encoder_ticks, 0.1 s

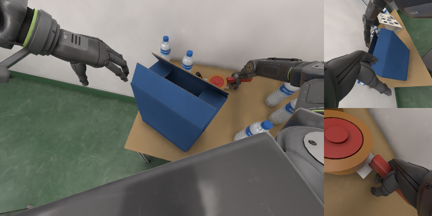R joints 71 67 -112 57 102 -31 3, 478 -579 16, -26 1 -97, 94 -25 -25, 0, tips 9 16 104, 17 32 89, 4 24 67, -7 21 69, -16 27 73. L joints 116 49 -91 127 119 -57 -21, 362 46 397, 16 -1 -99, 10 99 0, 81, tips 12 7 104, 18 -86 105, 4 -86 105, -10 -86 102, -24 -86 87. Torso joints 719. Base. Head -17 60. Camera 117 -21 632, 48 -15 -87, -29 -96 0
2859,2810,768,2697,3213,1699,2081,0,9,16,104,17,32,89,4,24,67,-7,21,69,-16,27,73,3370,2607,1016,3489,3403,1397,1803,81,12,7,104,18,-86,105,4,-86,105,-10,-86,102,-24,-86,87,719,0,0,2048,1854,2729

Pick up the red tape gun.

2956,2848,712,2761,3169,1663,2128,1,8,21,105,17,27,86,4,25,66,-7,20,66,-13,24,67,3371,2608,1016,3491,3403,1397,1804,80,12,10,103,18,-90,104,4,-90,105,-10,-90,102,-24,-88,85,719,0,0,2048,1856,2729
